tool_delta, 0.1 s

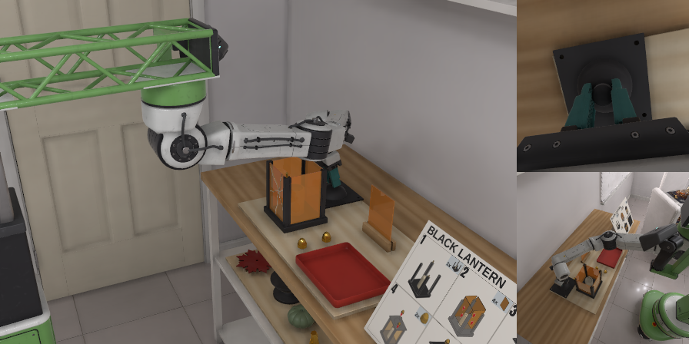R 241 883 1740, 27 96 12, 40 0 -92, 27. Base. Camera 949, 0 44 90, 100 1 0

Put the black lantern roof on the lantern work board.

R500500501500500500515
